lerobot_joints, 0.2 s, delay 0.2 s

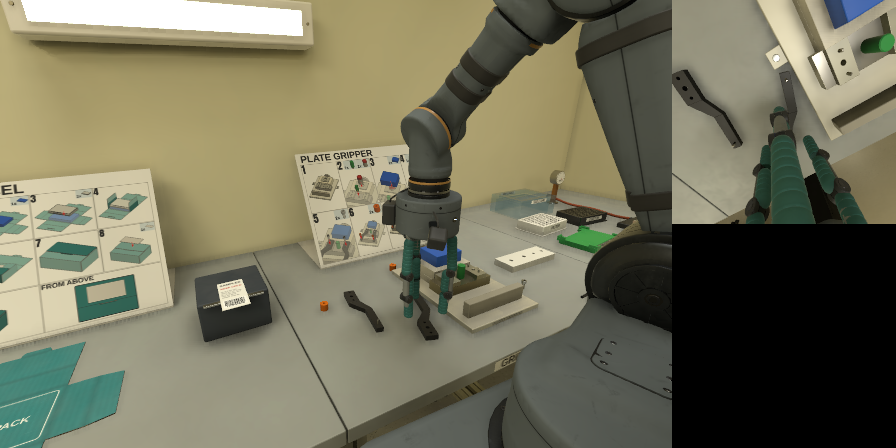R joints 71 -86 12 125 -14 51 -13, 380 -79 893, 0 0 -100, 25 -97 0, 55. Torso joints 683. Base. Camera -21 238 1222, 88 -34 -34, -38 -93 -4
{"j1.pos": 71.2, "j2.pos": -85.9, "j3.pos": 12.0, "j4.pos": 124.7, "j5.pos": -13.6, "j6.pos": 50.5, "j7.pos": -12.7, "grip.pos": 43, "t1.pos": 682.9, "forward.pos": 0.0, "left.pos": 0.0, "turn_left.pos": 0.0}

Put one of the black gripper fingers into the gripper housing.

{"j1.pos": 71.7, "j2.pos": -86.1, "j3.pos": 13.2, "j4.pos": 125.8, "j5.pos": -12.2, "j6.pos": 48.1, "j7.pos": -12.2, "grip.pos": 31, "t1.pos": 682.9, "forward.pos": 0.0, "left.pos": 0.0, "turn_left.pos": 0.0}
